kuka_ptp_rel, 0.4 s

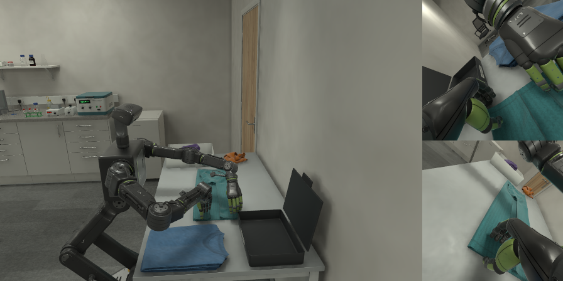R joints 71 48 -81 106 100 -57 -39, 412 -96 32, 0 2 -100, 1 100 2, 44, tips 15 17 124, 21 76 125, 4 76 125, -12 77 122, -27 79 109. L joints 78 1 -79 45 106 -62 -57, 571 -92 52, 4 -8 -100, 1 100 -8, 44, tips 15 -17 125, 21 -76 126, 4 -76 126, -12 -73 122, -28 -79 109. Torso joints 348. Base. Camera 425 -1433 852, 3 95 -30, 100 -4 -2

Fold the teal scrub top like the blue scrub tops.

R: PTP_REL {A1 0.26, A2 0.16, A3 -0.10, A4 0.96, A5 -0.60, A6 0.10, A7 0.99}
R: GRIP(44.0)
L: PTP_REL {A1 3.63, A2 3.86, A3 -1.16, A4 6.66, A5 1.88, A6 -0.99, A7 4.27}
L: GRIP(44.4)
L: SET_ring({ring_x -0.5, ring_y -1.2, ring_z -0.3})
SET_base({forward 0.2, left -0.4, turn_left -0.18})
